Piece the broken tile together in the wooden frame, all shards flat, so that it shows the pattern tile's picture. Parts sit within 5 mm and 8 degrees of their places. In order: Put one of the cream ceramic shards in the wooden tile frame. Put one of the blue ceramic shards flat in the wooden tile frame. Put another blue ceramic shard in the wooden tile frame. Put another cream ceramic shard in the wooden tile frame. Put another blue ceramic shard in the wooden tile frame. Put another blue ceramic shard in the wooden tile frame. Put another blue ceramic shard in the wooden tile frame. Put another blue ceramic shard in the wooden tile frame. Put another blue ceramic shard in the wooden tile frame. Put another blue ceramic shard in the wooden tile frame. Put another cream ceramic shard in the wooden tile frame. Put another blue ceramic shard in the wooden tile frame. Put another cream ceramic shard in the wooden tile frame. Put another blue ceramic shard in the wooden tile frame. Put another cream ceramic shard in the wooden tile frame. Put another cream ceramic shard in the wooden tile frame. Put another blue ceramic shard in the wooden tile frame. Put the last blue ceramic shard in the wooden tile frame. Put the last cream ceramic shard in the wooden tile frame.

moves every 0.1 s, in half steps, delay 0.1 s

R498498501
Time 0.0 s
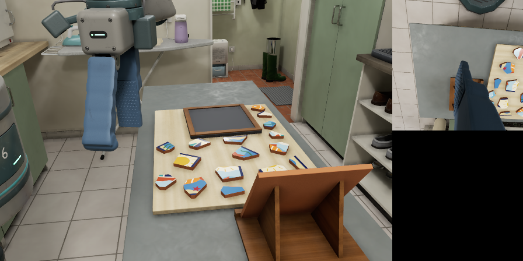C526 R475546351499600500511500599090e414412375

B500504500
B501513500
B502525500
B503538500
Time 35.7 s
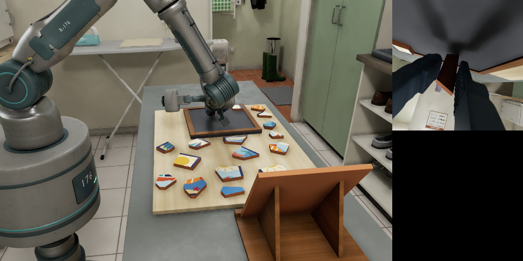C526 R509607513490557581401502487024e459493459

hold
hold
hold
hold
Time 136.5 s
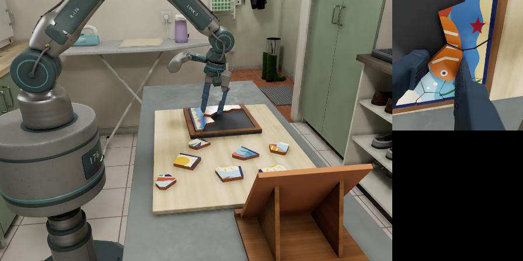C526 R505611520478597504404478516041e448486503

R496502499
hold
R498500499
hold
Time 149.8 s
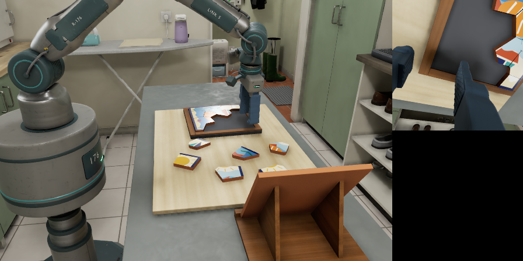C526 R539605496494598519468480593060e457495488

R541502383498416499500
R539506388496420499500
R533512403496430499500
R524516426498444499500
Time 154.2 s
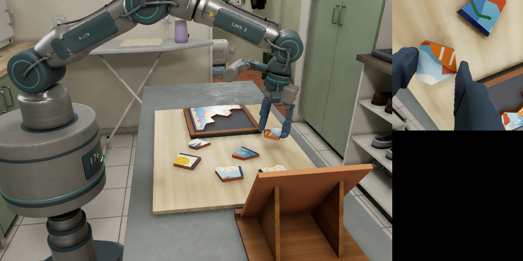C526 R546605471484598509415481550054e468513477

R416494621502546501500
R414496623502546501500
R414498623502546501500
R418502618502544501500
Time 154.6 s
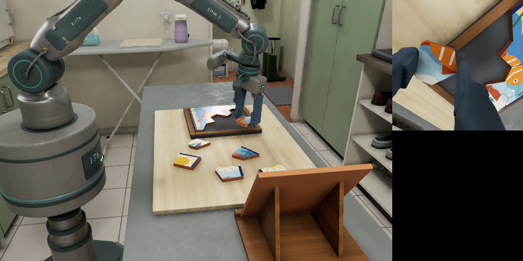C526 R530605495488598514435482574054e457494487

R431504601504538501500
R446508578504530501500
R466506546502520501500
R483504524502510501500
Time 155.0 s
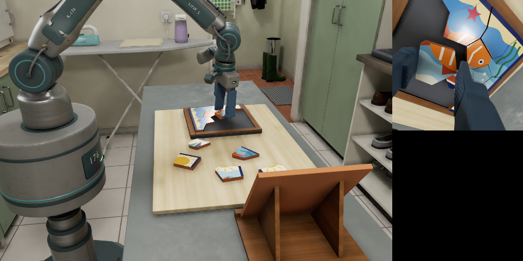C526 R516607514491598517456481588054e448485495

R493500508
hold
hold
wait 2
R499496498
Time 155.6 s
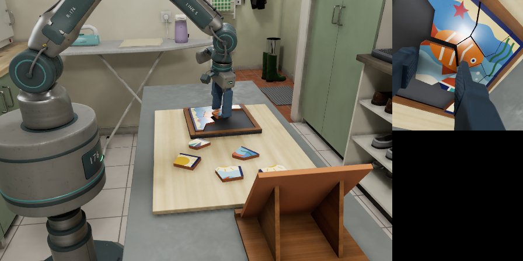C526 R515607516491598518458480589054e447484497

hold
hold
R497498497
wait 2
R499504498501502498500
R499512498
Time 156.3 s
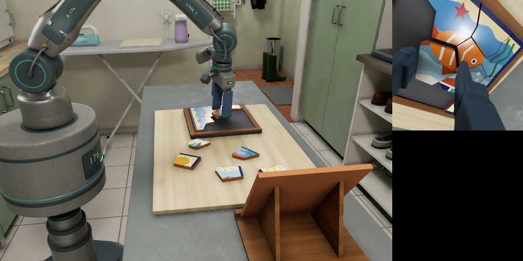C526 R515607515491598518458480589054e447484496

R499518498
R498518499
R494512505
R491506508
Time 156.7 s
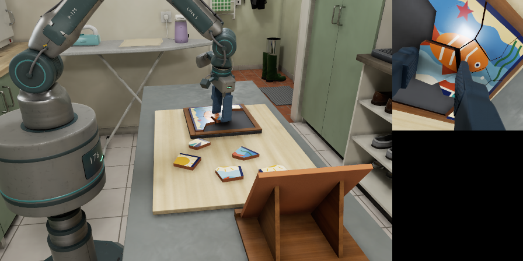C526 R515611515492598518459480589054e448485496

R491502508
R493500504
R495498503
R496498501500500500515
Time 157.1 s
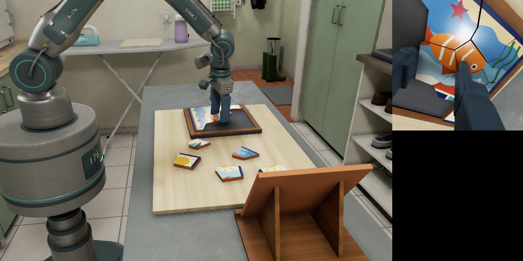C526 R514612517492598518459480589054e448486497

R498498499500500500503
hold
hold
hold
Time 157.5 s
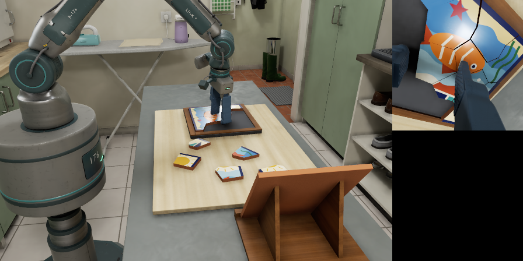C526 R514612517492598518459480589058e448486497

hold
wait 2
R496490499
R496482499
R497470497
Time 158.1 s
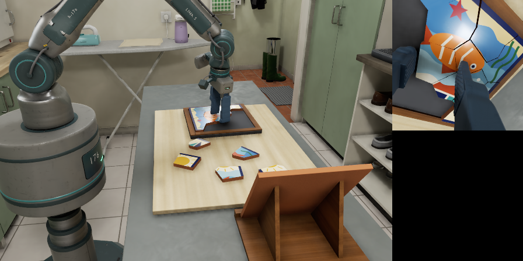C526 R514612517492598518459480589057e448485497

R496466493500496500512
R486468475500484500500
R474476453500470500500
R460486424498452499500
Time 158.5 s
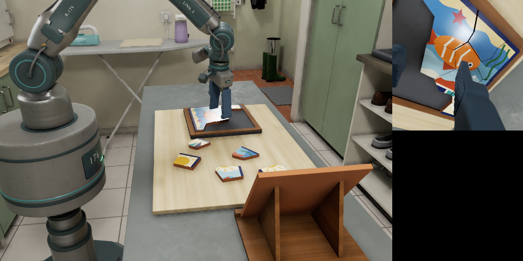C526 R512606514491598517453480586069e445483496

R448494401498438501500
R442498391499430502500
R441500389499428502500
R441502389498428501500
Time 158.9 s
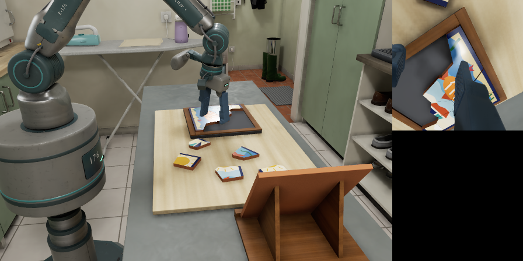C526 R503605494485598513421480558069e441479489

R444504394496430501500
R452512409496440501500
R463516429498454501500
R476514453498472501500
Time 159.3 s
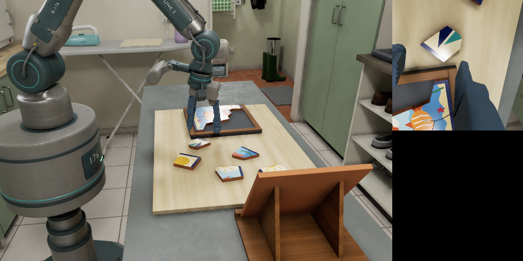C526 R494606476482598505404481521069e438477482

R486508475498484501500
R494504492
hold
hold
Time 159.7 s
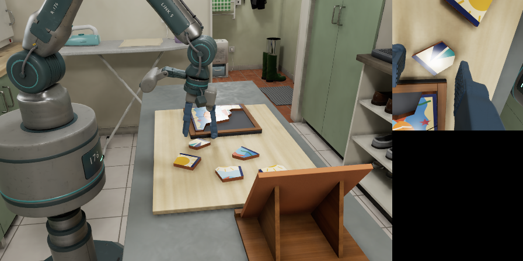C526 R490609470480598502402480507069e438477480

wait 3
R499496502
hold
R499498502
hold
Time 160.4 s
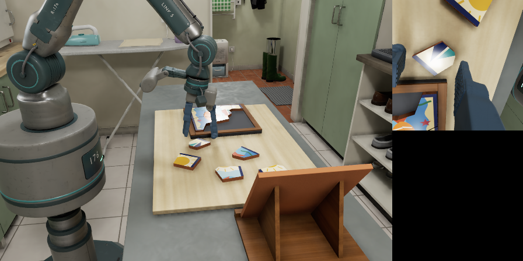C526 R491609470480598502402480508069e438477480

hold
hold
R498510501
R499522502
R499530502
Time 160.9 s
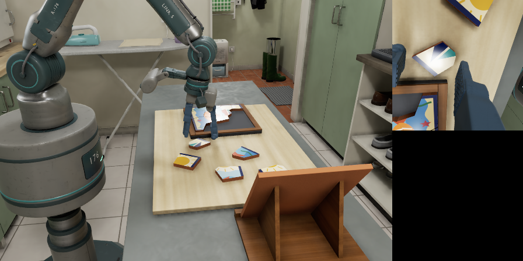C526 R491610470480598502402480508069e438477480

R498528501
R498520501
R498510499
R500502500
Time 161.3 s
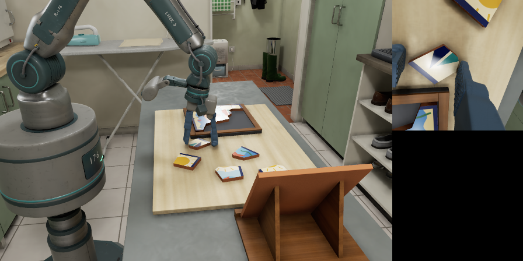C526 R491616470480598502402480508069e442480479

R500500500
R500498500500500500490
hold
hold
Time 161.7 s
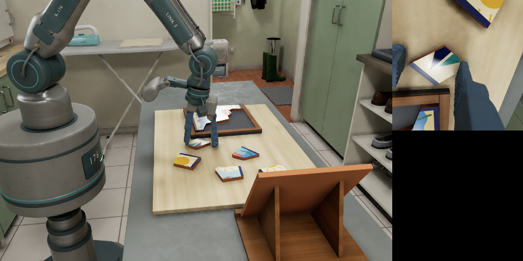C526 R491616470480598502402480508066e442481479

hold
hold
R498498501500500500494
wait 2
R498486499
R498474499
R499458502
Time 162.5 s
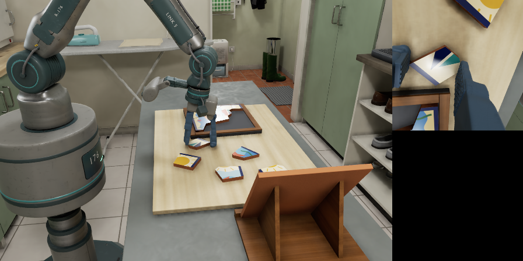C526 R491615470480598502402480508064e442480479

R502452507500502500500
R515454525500510500500
R530466546500518500500
R551480575500528500500
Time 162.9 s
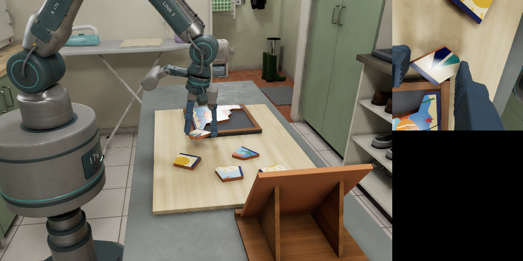C526 R492608471480598502402480509064e438477481

R565492598501536498500
R574498611501540498500
R575498614502542499500
R576498612504542499500
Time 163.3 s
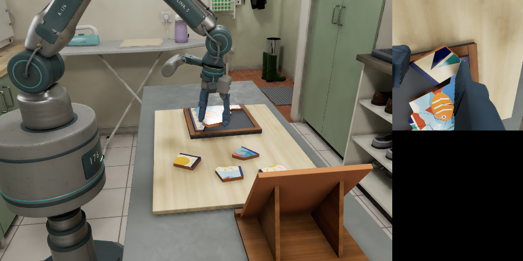C526 R505605490481598505408480533064e443481488

R576498610503542497500
R576500610503542497500
R573500607503540497500
R561506591502534499500
